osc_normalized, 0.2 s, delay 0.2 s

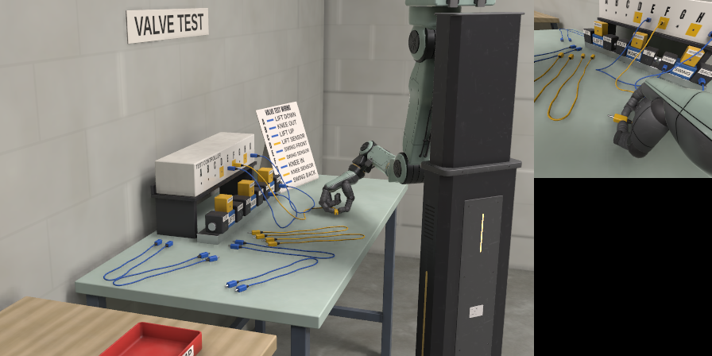R 480 91 10, -37 21 -91, 50 87 0, 2, tips 22 41 128, 24 69 131, 8 54 76, -13 50 68. Base. Camera -1643 1250 748, 89 -38 -24, -39 -92 -1

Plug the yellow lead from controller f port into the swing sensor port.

[0.150, 0.065, 0.044, -0.003, 0.002, -0.366, 1.00, 0.006, 0.007, 0.000, 0.003, -0.006, 0.000, 0.000, -0.006, 0.000, -0.006, 0.004, 0.004, 0.000, 0.000, 0.000]
